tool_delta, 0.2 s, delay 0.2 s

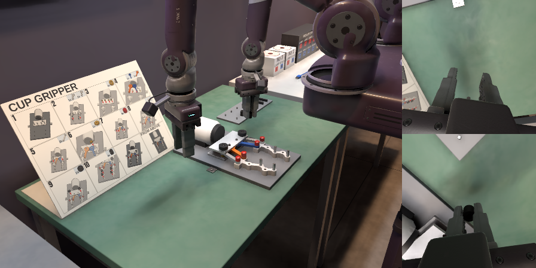R 151 494 1069, -1 100 1, 94 1 35, 17. L -53 440 756, 0 100 0, 50 0 -87, 37. Base. Camera 571, -1 47 88, 100 2 0

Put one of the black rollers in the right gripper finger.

R403495487500499466484 L500500500 B500500500
